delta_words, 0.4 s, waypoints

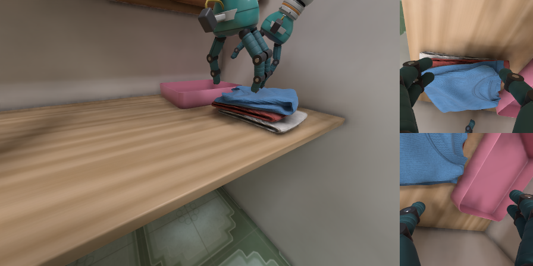R 180 14 538, -43 85 30, -80 -51 30, 119, tips 0 -68 145, 12 67 147, -12 67 147. L 81 40 333, 19 97 18, -69 0 73, 93, tips 0 56 146, 12 -55 147, -12 -55 147. Base. Head 2 28. Camera 954, 0 47 88, 100 0 0

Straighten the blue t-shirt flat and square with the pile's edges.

R left 9 down 18 away 6 ccw 1 close 1t500500500i500500499m500500499 L left 8 down 23 away 12 cw 2 open 1t500500500i500500500m500500500 B500500500 E500500
